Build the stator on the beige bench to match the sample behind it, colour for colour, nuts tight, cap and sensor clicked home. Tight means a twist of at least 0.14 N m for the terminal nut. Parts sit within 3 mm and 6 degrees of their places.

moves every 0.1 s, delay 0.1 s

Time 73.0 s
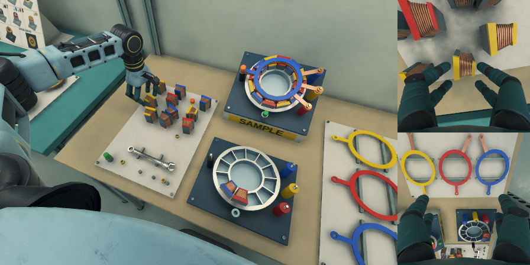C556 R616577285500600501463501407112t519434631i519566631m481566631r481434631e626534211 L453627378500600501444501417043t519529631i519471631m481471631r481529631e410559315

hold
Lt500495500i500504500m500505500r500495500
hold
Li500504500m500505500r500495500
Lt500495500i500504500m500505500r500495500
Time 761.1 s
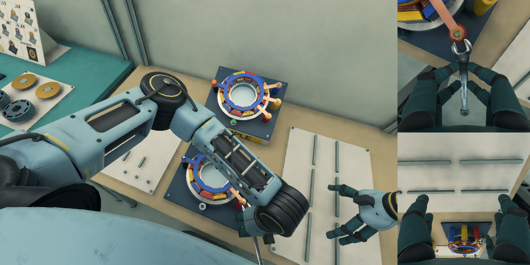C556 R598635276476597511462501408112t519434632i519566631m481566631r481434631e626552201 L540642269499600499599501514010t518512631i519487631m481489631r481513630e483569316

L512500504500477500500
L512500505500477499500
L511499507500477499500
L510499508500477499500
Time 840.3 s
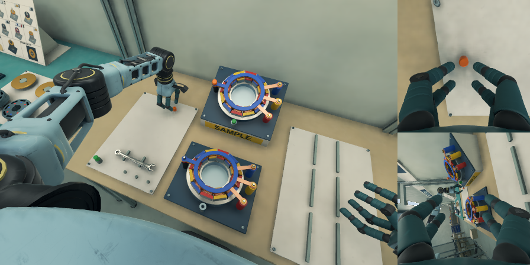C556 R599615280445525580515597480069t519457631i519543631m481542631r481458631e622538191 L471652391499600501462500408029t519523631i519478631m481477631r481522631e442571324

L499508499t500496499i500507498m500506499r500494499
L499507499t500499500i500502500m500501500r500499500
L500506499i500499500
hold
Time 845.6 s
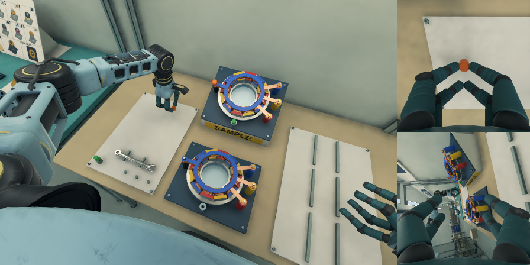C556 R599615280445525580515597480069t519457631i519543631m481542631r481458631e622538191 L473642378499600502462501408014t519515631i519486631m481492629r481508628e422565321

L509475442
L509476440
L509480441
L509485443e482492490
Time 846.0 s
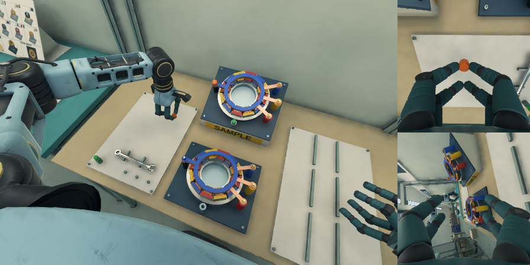C556 R599615280445525580515597480069t519457631i519543631m481542631r481458631e622538191 L476634360499600502462502408014t519515631i519486631m481492629r481508628e413562317

L508492444e486494492
L507496445
L506500446
L506500448
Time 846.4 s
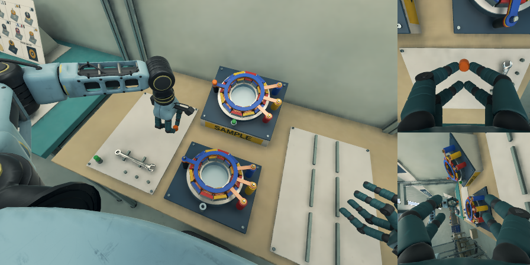C556 R599615280445525580515597480069t519457631i519543631m481542631r481458631e622538191 L479631344499600502462502408014t519515631i519486630m481492629r481508628e409560314

L506501454
L506501460
L506502469
L505502476
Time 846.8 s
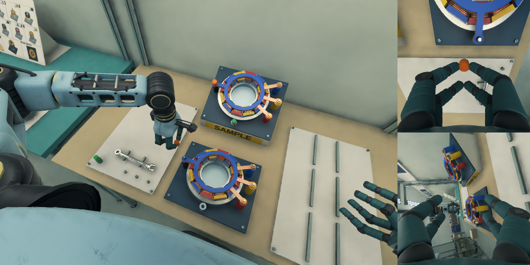C556 R599615280445525580515597480069t519457631i519543631m481542631r481458631e622538191 L480632331499600502462501408014t519515631i519486630m481492629r481508628e407561313

L504503483
L503504489
hold
hold
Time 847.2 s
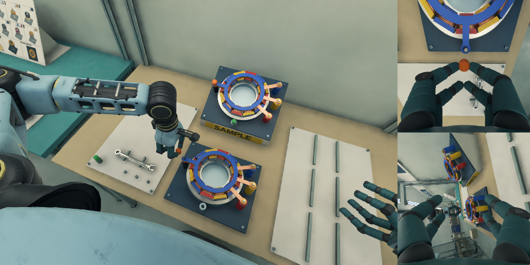C556 R599615280445525580515597480069t519457631i519543631m481542631r481458631e622538191 L482633325499600501462501408014t519515631i519486630m481492629r481508628e408562313

hold
hold
L502500498
L504501496
L506502495
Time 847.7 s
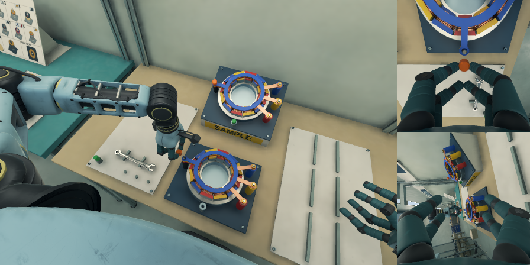C556 R599615280445525580515597480069t519457631i519543631m481542631r481458631e622538191 L483633324499600501462501408014t519515631i519486630m481492629r481508628e409562314

L507502495
L507502496
L507502496
L506502496
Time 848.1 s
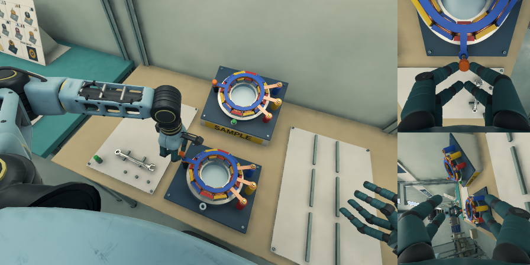C556 R599615280445525580515597480069t519457631i519543631m481542631r481458631e622538191 L485634323499600501462500408014t519515631i519486630m481492629r481508628e411563315

L505501496
hold
hold
hold
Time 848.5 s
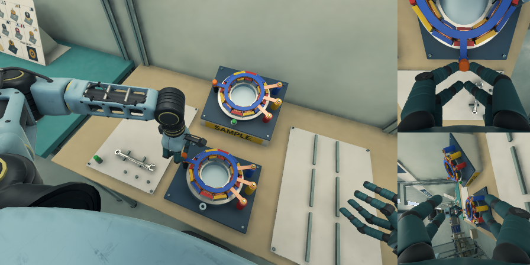C556 R599615280445525580515597480069t519457631i519543631m481542631r481458631e622538191 L487634322499600501462501408014t519515631i519486630m481492629r481508628e412564316

hold
L499501500
L499502500t500495498i500507498
L499503500
L499503500
L499503499
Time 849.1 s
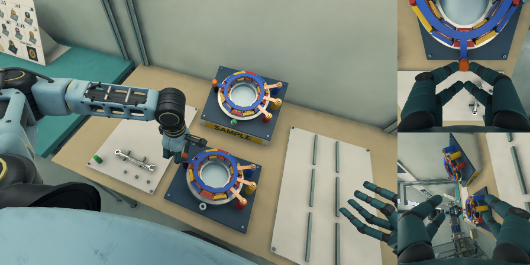C556 R599615280445525580515597480069t519457631i519543631m481542631r481458631e622538191 L487635322499600501462500408014t519515630i519485631m481492629r481508628e412564316

L499503499
hold
L499502499
hold
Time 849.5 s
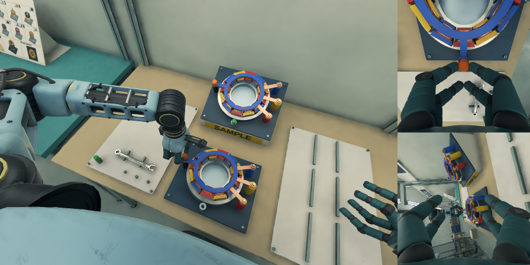C556 R599615280445525580515597480069t519457631i519543631m481542631r481458631e622538191 L487636322499600501462500408014t519515630i519485631m481492629r481508628e412565316

hold
hold
L499501500
L499502500
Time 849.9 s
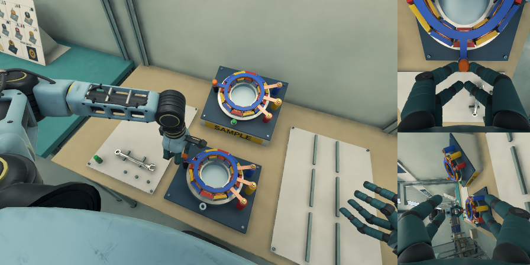C556 R599615280445525580515597480069t519457631i519543631m481542631r481458631e622538191 L487636322499600501462500408014t519515630i519485631m481492629r481508628e412565316

hold
L499503500
L499503499
L499503499
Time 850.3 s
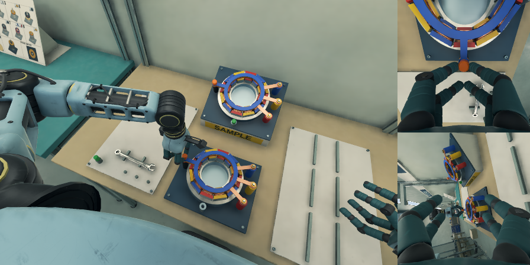C556 R599615280445525580515597480069t519457631i519543631m481542631r481458631e622538191 L487637322499600501462500408014t519515630i519485631m481492629r481508628e412565316

L499503499
hold
hold
hold
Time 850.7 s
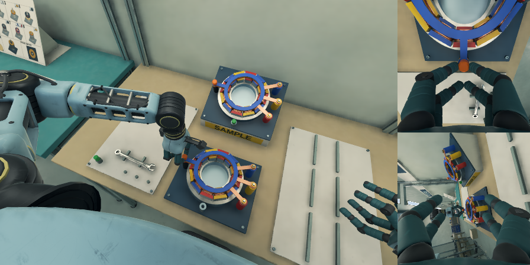C556 R599615280445525580515597480069t519457631i519543631m481542631r481458631e622538191 L487638322499600501462501408014t518515630i519485631m481492629r481508628e412565315

hold
Lt500493498i500513495m500505498r500495498
Lt500489496i500519492m500511495r500489495
L499501499
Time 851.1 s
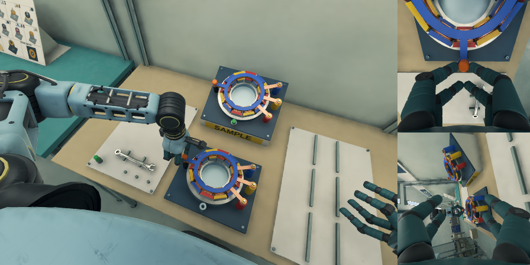C556 R599615280445525580515597480069t519457631i519543631m481542631r481458631e622538191 L487638322499600501462501408013t518515630i519486631m481494628r481507628e412565315

Lt500488496i500520491m500511495r500490495
L499502499m500510495r500490495
L499503499
hold
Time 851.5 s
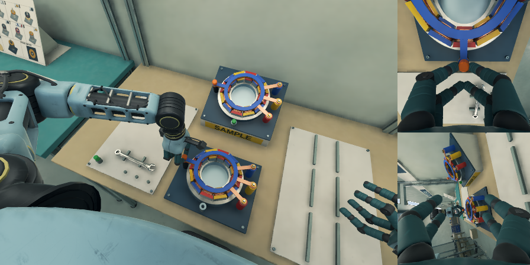C556 R599615280445525580515597480069t519457631i519543631m481542631r481458631e622538191 L487638322499600501462501408012t518514630i519486631m481495628r481506628e412565315

L499504500
hold
L500504499
hold
hold
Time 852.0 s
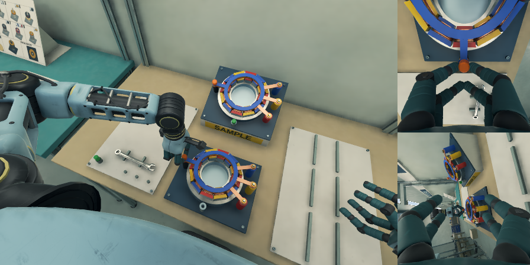C556 R599615280445525580515597480069t519457631i519543631m481542631r481458631e622538192 L487639323499600501462501408012t518514630i519486631m481495628r481506628e412566316

hold
L500502499t500490496i500516493m500507496r500493496
L500500499t500491497i500514495m500505498r500495498
L500499499t500493497i500512495m500503498r500496498
